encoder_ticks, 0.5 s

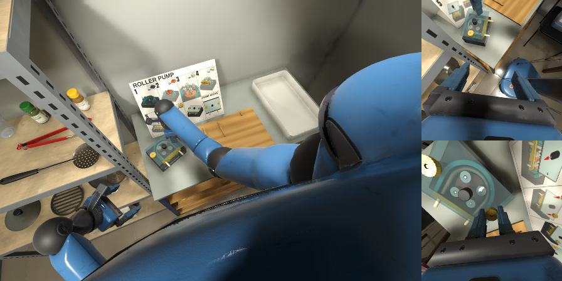R joints -14 25 65 0 -90 125, 567 -92 94, 0 1 -100, 93 -36 0, 27. L joints 14 -23 141 34 -102 107, 335 155 255, 32 -48 -82, -92 -36 -15, 94. Torso joints 845. Camera 86 -30 912, 41 -23 -88, -48 -88 0
1888,2330,2789,2053,1025,3473,27,2206,1786,3655,2429,882,3261,94,845

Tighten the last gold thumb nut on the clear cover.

1887,2332,2784,2049,1027,3738,0,2205,1787,3655,2429,882,3262,94,845
